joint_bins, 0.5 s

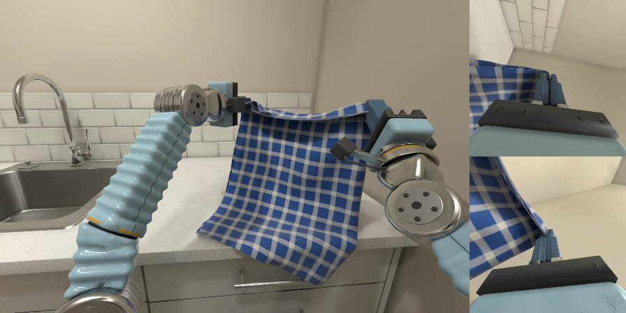R joints -59 53 39 49 3 -19 50, 279 464 1177, 23 83 51, -14 -49 86, 3. L joints 7 -47 -16 73 -41 46 -94, 54 645 1179, 60 80 -1, 0 1 100, 7. Torso joints 251. Camera -21 96 1201, 9 95 -29, 100 -9 0

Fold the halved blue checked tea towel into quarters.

121 145 113 111 143 137 118 0 104 134 106 125 132 139 114 18 128
